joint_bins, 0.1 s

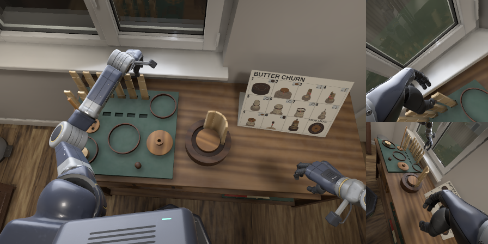R joints 91 97 -94 100 126 -61 -55, 404 -340 352, 0 0 -100, 57 82 0, 32, tips 15 23 124, 24 70 126, 6 70 125, -10 40 66, -22 38 59. L joints 48 60 -61 68 33 -69 28, 639 375 258, 0 0 -100, -95 -32 0, 31, tips 15 -24 125, 23 -70 126, 6 -70 125, -10 -40 66, -22 -40 59. Torso joints 732. Base. Camera 123 -34 1195, 36 14 -92, 38 -93 0

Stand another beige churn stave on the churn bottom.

128 128 128 128 128 128 128 84 128 128 128 128 128 128 128 128 128 128 128 128 128 128 128 128 125 127 126 126 132 128 82 128 128 128 128 128 128 128 128 128 128 128 128 128 128 128 128 128 128 128
